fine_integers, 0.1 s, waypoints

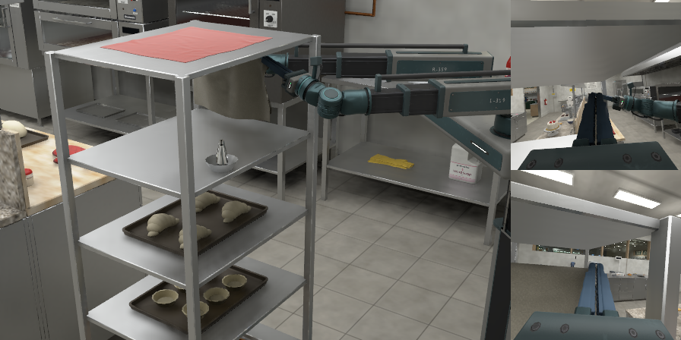R 908 -222 1522, 82 48 31, 51 -86 -1, 2. L 733 -28 1529, 57 -75 34, -79 -61 0, 2. Camera 1069 1814 1954, -15 -91 -38, -99 16 -1
90761,-22225,152171,-15713,-4221,-21668,193,73343,-2825,152862,13284,-6534,18919,199

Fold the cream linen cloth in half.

90754,-22337,152330,-15637,-4185,-21722,390,73236,-2947,153098,13197,-6522,18902,252
